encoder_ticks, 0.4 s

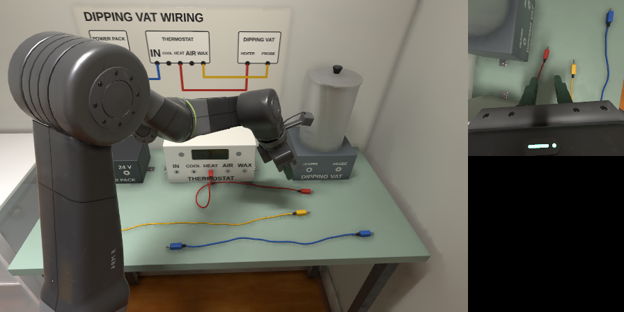R joints 3 28 83 -20 49 57, 620 -144 110, 34 -27 -90, -74 -67 -8, 30. Torso joints 283. Camera 43 -270 593, 71 35 -61, 45 -89 2
2078,2370,2988,1824,2608,2695,30,283

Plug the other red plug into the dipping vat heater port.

2101,2437,2930,1788,2634,2828,30,283
